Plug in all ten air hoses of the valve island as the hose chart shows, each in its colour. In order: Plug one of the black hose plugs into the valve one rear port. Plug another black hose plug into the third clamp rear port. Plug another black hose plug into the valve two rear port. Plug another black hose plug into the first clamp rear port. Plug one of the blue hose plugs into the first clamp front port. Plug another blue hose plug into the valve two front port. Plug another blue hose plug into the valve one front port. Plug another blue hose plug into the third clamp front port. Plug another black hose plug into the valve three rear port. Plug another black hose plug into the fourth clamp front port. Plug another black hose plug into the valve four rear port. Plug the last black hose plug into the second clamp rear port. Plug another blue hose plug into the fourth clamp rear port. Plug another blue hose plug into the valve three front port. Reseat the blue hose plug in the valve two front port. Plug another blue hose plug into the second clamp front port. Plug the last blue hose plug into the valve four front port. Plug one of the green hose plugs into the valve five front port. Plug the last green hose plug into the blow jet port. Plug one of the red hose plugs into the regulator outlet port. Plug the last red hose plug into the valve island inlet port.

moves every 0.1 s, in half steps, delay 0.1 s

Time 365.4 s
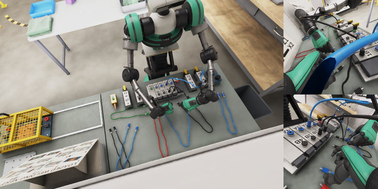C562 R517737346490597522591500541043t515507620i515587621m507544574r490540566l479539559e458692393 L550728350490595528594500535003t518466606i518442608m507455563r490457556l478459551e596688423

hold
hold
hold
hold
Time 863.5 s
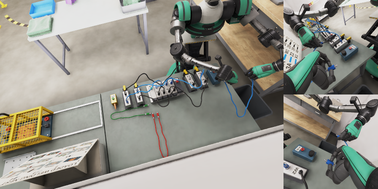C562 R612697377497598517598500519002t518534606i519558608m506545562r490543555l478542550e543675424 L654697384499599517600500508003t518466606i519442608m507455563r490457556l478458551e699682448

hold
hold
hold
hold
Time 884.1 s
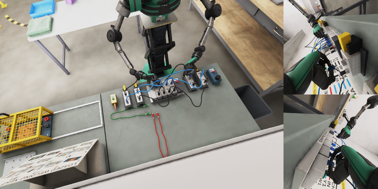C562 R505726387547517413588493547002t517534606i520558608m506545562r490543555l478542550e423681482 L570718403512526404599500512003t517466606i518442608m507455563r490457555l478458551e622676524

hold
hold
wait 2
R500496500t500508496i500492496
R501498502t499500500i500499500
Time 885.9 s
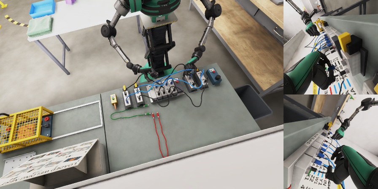C562 R500715396547517413588493546010t517529606i518565607m506543574r490541563l479539557e412674489 L570718403512526404599500512003t518466606i518442608m507455563r490457555l478458551e621676524

Rm500500501r500500502l500500502
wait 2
Rr500499501 L500502500
L501506502497500499500
L504512502496500498500
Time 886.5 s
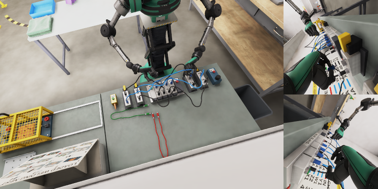C562 R499715396547517413588493547010t517529606i518565607m506543574r490540566l479539559e412674489 L570719403512526404599500512003t518466606i518442608m507455563r490457555l478458551e621677524

L504514502494500499500
L503512501494500499500
L503512501
L501508502497500499500
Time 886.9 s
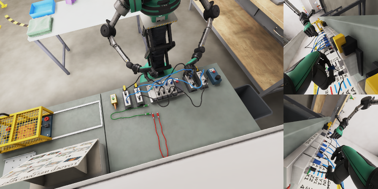C562 R499715396547517413588493547010t517529606i518565607m506543574r490540566l479539559e412674489 L570721403512522403599499512003t518466606i518442608m507455563r490457555l478458551e619679525

hold
L500502500
hold
L500500500
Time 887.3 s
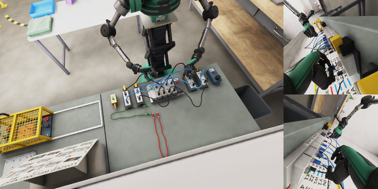C562 R499715396547517413588493547010t517529606i518565607m506543574r490540566l479539559e412674489 L571722404512522403599499512003t518466606i518442608m507455563r490457555l478458551e618680526

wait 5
L498502501
L498506501
L500508500
L500508500
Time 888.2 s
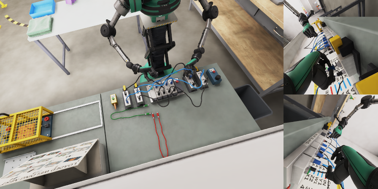C562 R499715396547517413588493547010t517529606i518565607m506543574r490540566l479539559e412674489 L570723404512522403599499512003t518466606i518442608m507455563r490457555l478458551e617680526

L500508500
L500510500t502492495
Lt502490495i502509495
Lt502488494i502511494
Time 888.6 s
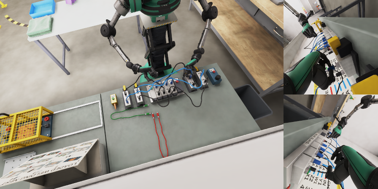C562 R499715397547517413588493547010t517529606i518565607m506543574r490540566l479539559e412674489 L570724403512521403599499512003t517466606i518442608m507455563r490457555l478458551e617681526

Lt503487493i503513493
Lt503485492i503514492
Lt503484490i503515490
L501508502
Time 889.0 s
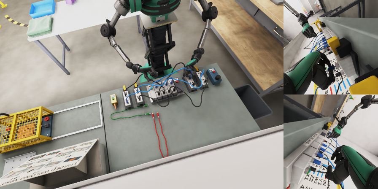C562 R499715397547517413588493547010t517529606i518565607m506543574r490540566l479539559e412674489 L570724403512521403599499512003t517466606i518442608m507455563r490457555l478458551e617681526

L501512502
L501518502t503484491
L501520502
L501522502502500499500
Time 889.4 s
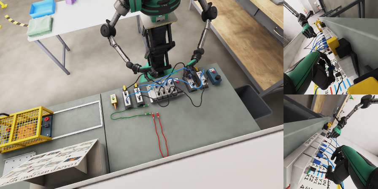C562 R499715397547517413588493547010t517529606i518565607m506543574r490540566l479539559e412674489 L570725403512521403599500512002t516465606i520442608m507455563r490457555l478458551e616682525

L501522502
L503522501
L504522502
L504524502
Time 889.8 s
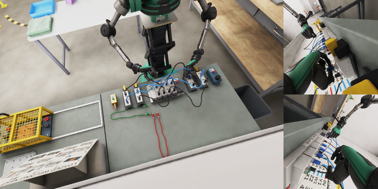C562 R499715397547517413588493547010t517529606i518565607m506543574r490540566l479539559e412674489 L570726403511521403599499512002t514465606i520442608m507455563r490457555l478458551e616682525

L503522501
hold
hold
hold
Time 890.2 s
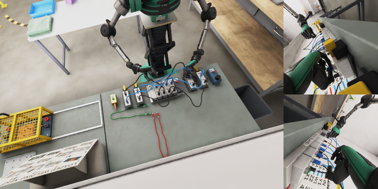C562 R499715397547517413588493547010t517529606i518565607m506543574r490540566l479539559e412674489 L570726404511521403599499512002t514465606i520442608m507455563r490457555l478458551e615682525

L501512502t507484491i502516490
L501508502
L501502502
L500496500
L500492500
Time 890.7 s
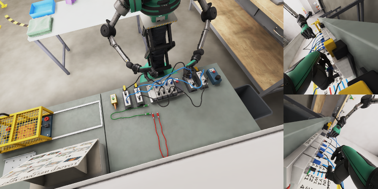C562 R499715396547517413588493547010t517529606i518565607m506543574r490540566l479539559e412674489 L570726404512522403599499512002t516466606i519442608m507455563r490457555l478458551e616682526

L500490500
hold
hold
hold
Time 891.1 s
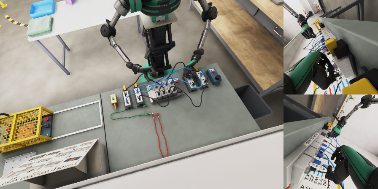C562 R500715396547517413588493547010t517529606i518565607m506543574r490540566l479539559e412674489 L570726404512522403599499512003t519466606i519442608m507455563r490457555l478458551e616681526

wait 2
L498498501t501491496i501508496
Lt499500500i500501500
L500500500t500501500i500499500
L499500503t500502500i500498500
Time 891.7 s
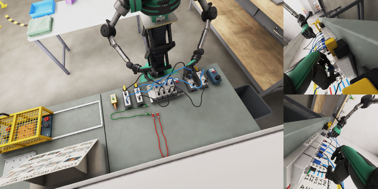C562 R500715396547517413588493547010t517529606i518565607m506543574r490540566l479539559e412674489 L570725404512521403599499512003t519467607i518442609m507455563r490457555l478458551e616681526

L500496517t500503501i500497500
L500490534t500504501i500497500
L504486544t499507500i499491499m500501504r500502504l501502502
L508484543t499506500m500502507l500501502
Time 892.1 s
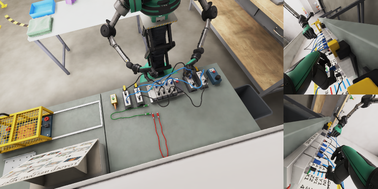C562 R499715396547517413588493547010t517529606i518565607m506543574r490540566l479539559e412674489 L570724408512522403599499512009t519470607i518439608m507455563r490457555l478458551e618681531

L516482537m500502507r500502507l500501504
L524486534t499501499m500501507r500500504l500501503
L534492528503504501500r500500503l501502504
L541498520508510502500m500500504r500500502l501502503
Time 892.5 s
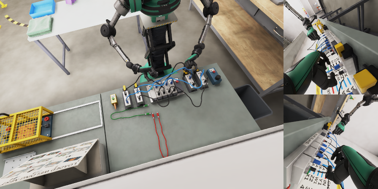C562 R499715396547517413588493547010t517529606i518565607m506543574r490540566l479539559e412674489 L574721416512522403599499512016t518475607i517432607m507457571r490459562l478460555e623677537

L546498514511512502500r500500502l501501504
L546500514513510501500r500500502l501500502
L546500514513512501500r500500502
L546502510513512501500l500500501
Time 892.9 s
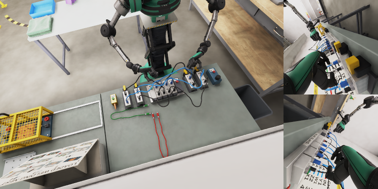C562 R500715396547517413588493547010t517529606i518565607m506543574r490540566l479539559e412674489 L582721419504529404600499504016t517475606i517432607m507457574r490459564l479461559e631666535

L543506495508508502500r500501501
L536510478r500501501
L529512468
L522510465
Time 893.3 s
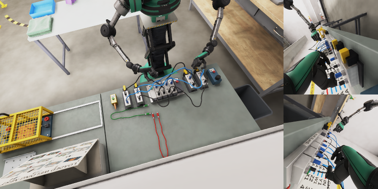C562 R500715396547517413588493547010t517529606i518565607m506543574r490540566l479539559e412674489 L590723417500534406600500500016t517475606i517432607m507457574r490460566l479461560e633663531

L513506476
hold
hold
hold
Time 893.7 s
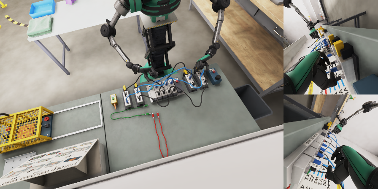C562 R499715396547517413588493547010t517529606i518565607m506543574r490540566l479539559e412674489 L592724413499534406600500499016t517475606i517432607m507457574r490460566l479461560e632663528

L502502499
L504504495502500499500
L506504491
L508504490
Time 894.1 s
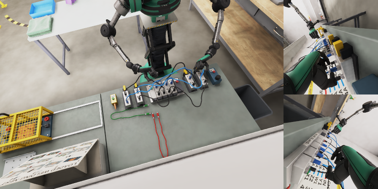C562 R499715396547517413588493547010t517529606i518565607m506543574r490540566l479539559e412674489 L593724413500534406600500499016t517475606i517432607m507457574r490460566l479461560e632663527

L505504489
L502504489
L499504488
L499504488
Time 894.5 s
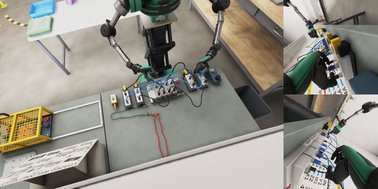C562 R499715396547517413588493547010t517529606i518565607m506543574r490540566l479539559e412674489 L594725410500534406600500499016t517475606i517432607m507457574r490460566l479461560e631664525

L499502488
L498500490
hold
hold
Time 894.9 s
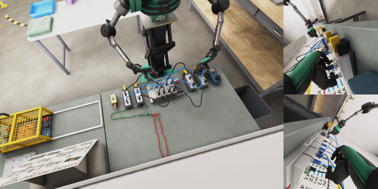C562 R499715396547517413588493547010t517529606i518565607m506543574r490540566l479539559e412674489 L594726408500534406600500499016t517475606i517432607m507457574r490460566l479461560e630665523

hold
Lt500495500i500505500
L500498500
hold
Li501505500
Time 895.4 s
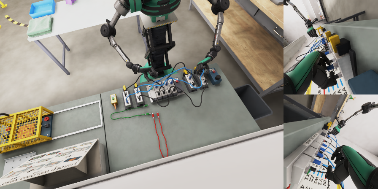C562 R499715396547517413588493547010t517529606i518565607m506543574r490540566l479539559e412674489 L594726408500534406600500499010t517471606i518436607m507457574r490460566l479461560e631665524

Lt500499500
Lt500498500i501505500
Lt500497500i500499500
Lt500496500
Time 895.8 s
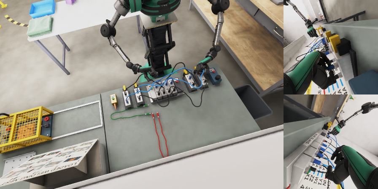C562 R499715396547517413588493547010t517529606i518565607m506543574r490540566l479539559e412674489 L593725408500534406600500499006t517469606i518439608m507457574r490460566l479461560e631665524

hold
Lt500497500
Lt500499499i500504499
L498498501t501493496i501510495m500500497r500500497l500499498
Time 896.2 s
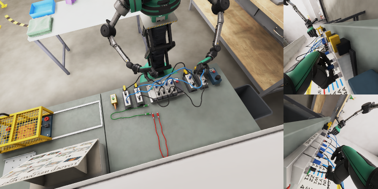C562 R500715396547517413588493547010t517529606i518565607m506543574r490540566l479539559e412674489 L594726408500534406600500500004t517466606i518437608m507457574r490460566l479461560e631665524

Lt502487492i503516491l501500497
Lt502485492m500500497r500500497
Lt502485492i503514493m500500497r500500497l501499497
Li502514493m500500497r500500497l501500497
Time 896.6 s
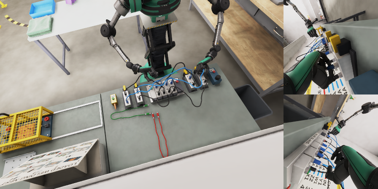C562 R499715396547517413588493547010t517529606i518565607m506543574r490540566l479539559e412674489 L593725408500534406600500499001t518464605i520440607m507457571r490460563l479461557e631665524

Lm500500497r500500497
Li498515491m500500497r500500497l500500498
hold
L503502501m500500497r500499497l500499498
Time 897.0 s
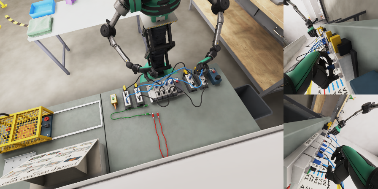C562 R499715396547517413588493547010t517529606i518565607m506543574r490540566l479539559e412674489 L593726408500534406600500500000t518464605i518440607m507457567r490460559l479460554e631665524

hold
hold
Lm500499498r499499499l500499499
L500506500
L500512500
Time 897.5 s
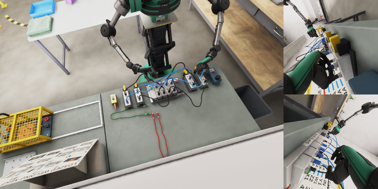C562 R500715396547517413588493547010t517529606i518565607m506543574r490540566l479539559e412674489 L594726408500534406600500499001t517464605i518440607m507456564r490459557l479459552e631665524

L500516500m500499499r500499499l500499499
L500518500
L500520500
L501520502
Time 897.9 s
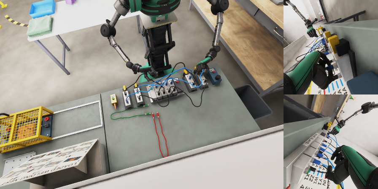C562 R499715397547517413588493547010t517529606i518565607m506543574r490540566l479539559e412674489 L593726408499534406600500499001t516463604i518440607m507455563r490458556l478458551e630666523

L501522502503500501500
hold
L501522502
hold
L501522502
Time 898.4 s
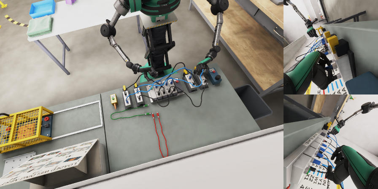C562 R499715397547517413588493547010t517529606i518565607m506543574r490540566l479539559e412674489 L593727408499534406600501499001t514463603i518440607m507455563r490458556l478458551e630666523

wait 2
L500514500
L500508500
L500502500
L501498502
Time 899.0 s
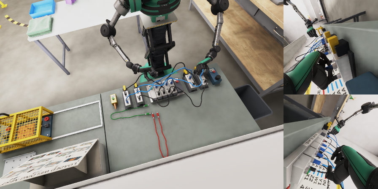C562 R499715397547517413588493547010t517529606i518565607m506543574r490540566l479539559e412674489 L593727408499535406600500499001t515464604i518441607m507455563r490458556l478458551e630665523

L501496502
L500494500
L500494500
hold
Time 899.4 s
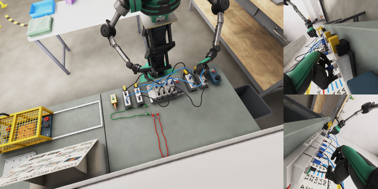C562 R499715396547517413588493547010t517529606i518565607m506543574r490540566l479539559e412674489 L593726408499535406600500499001t517464604i518441607m507455563r490458556l478458551e630665523

hold
hold
hold
L500498500t500493497i501508497
L500500500t499500500i500501500
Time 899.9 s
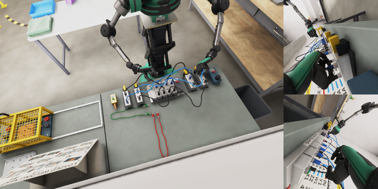C562 R500715396547517413588493547010t517529606i518565607m506543574r490540566l479539559e412674489 L594726408499535406600500499001t517464604i518441607m507455563r490458556l478458551e630665523

Lt500501500i500499500
L501498504t500502500i500499499
L500494522t501503501i500498499
L504490541t500503500
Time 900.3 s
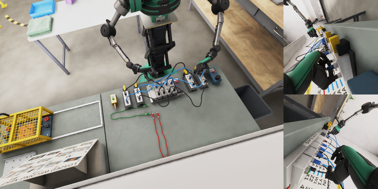C562 R499715396547517413588493547010t517529606i518565607m506543574r490540566l479539559e412674489 L594726410499535406600500499005t517466605i518439607m507455563r490458556l478458551e631664525

L512486552
L521482551t500502500i500499500m500501505r500500503l500502504
L528480544t500501501m500501506r500501504l500501503
L534478535500502500500t500501501m500500506r500502508l501502506
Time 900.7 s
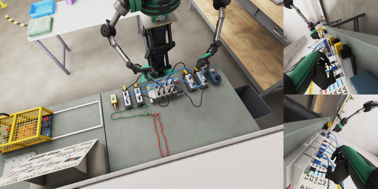C562 R499715397547517413588493547010t517529606i518565607m506543574r490540566l479539559e412674489 L597722420500535406600500500008t517469605i518437607m507456567r490458558l478460553e635660534

L540482523504512499500t500501501i499499501m500500506l500501503
L547484509512524499500m500500505l500500503
L551488493516532499500m500501504r500500502l500500502
L550492480518534497500r500500502
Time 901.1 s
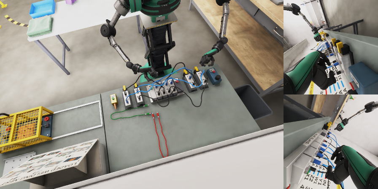C562 R499715396547517413588493547010t517529606i518565607m506543574r490540566l479539559e412674489 L606719422487540409599500486009t517470606i518436608m507456573r490460565l478460557e638653532

L535496466518532495500
L520498455520530494500l500500501
L504500446518526495500
L494502443515522494500
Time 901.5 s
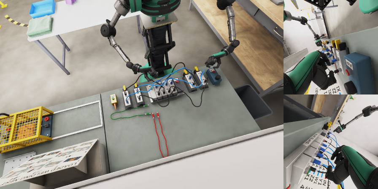C562 R500715396547517413588493546010t517529606i518565607m506543574r490540566l479539559e412674489 L610719415471551419594500466009t517470606i518436608m507457574r490460566l478460559e634654516

L484502443511516495500
L480502446509512496500l501501501
L475504449
L469506451
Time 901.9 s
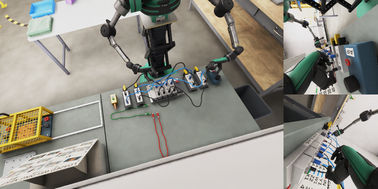C562 R499715396547517413588493546010t517529606i518565607m506543574r490540566l479539559e412674489 L606720404464557426590500457009t517470606i518436608m507457574r490460566l479461560e625656499

L464508455
L464506459
L477504474
hold
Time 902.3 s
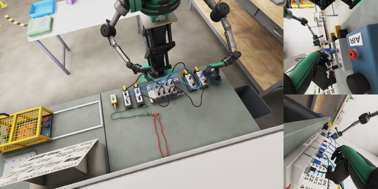C562 R500715396547517413588493547010t517529606i518565607m506543574r490540566l479539559e412674489 L601721397464557426590500457009t517470606i517435608m507457574r490460566l479461560e619657493

Li500501499
hold
hold
hold
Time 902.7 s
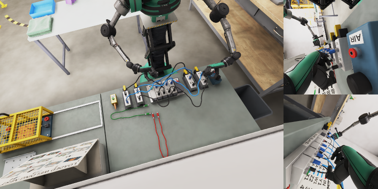C562 R500715397547517413588493547010t517529606i518565607m506543574r490540566l479539559e412674489 L600721397464557426590500456009t517470606i518435608m507457574r490460566l479461560e617657491

hold
hold
Li500501500
hold
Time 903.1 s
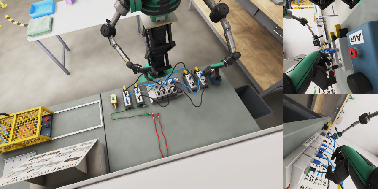C562 R500715397547517413588493547010t517529606i518565607m506543574r490540566l479539559e412674489 L600721397464557426590500456009t517470606i518435608m507457574r490460566l479461560e617657491

hold
hold
hold
L497498492507492503500t500497500i500504500
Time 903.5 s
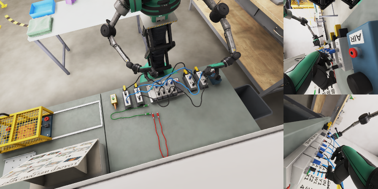C562 R500715397547517413588493547010t517529606i518565607m506543574r490540566l479539559e412674489 L600721397464557426590500456009t517470606i518435608m507457574r490460566l479461560e617657491

L499498488512488506500t500498499i500503499
L498498487516484509500t501493498i501507497m500500498r500499498l500500498
L498498490516484509500t500499500i500501499m499500501r500499500l500499500
L499500496517484507500t501497499i501504499m499500500r500500499l500500499
